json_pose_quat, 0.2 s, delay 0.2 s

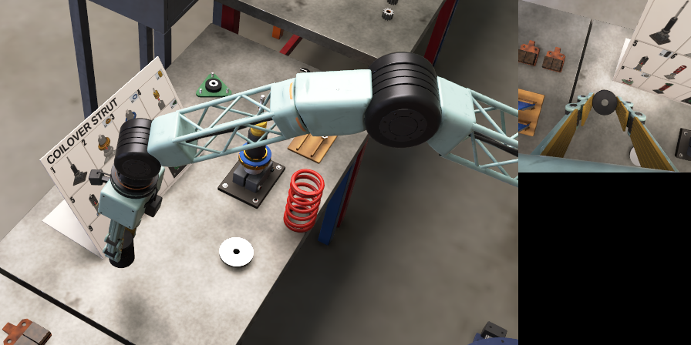R 1022 449 166, 17 2 -98, 12 -99 0, 55. Camera 431 1146 1520, 25 -59 -77, -87 -48 9
{"arm": {"position": [1.022, 0.449, 0.166], "rotation": [0.006, -0.994, -0.059, -0.087], "gripper": 0.055}}

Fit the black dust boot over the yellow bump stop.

{"arm": {"position": [1.015, 0.423, 0.192], "rotation": [0.006, -0.994, -0.061, -0.087], "gripper": 0.042}}
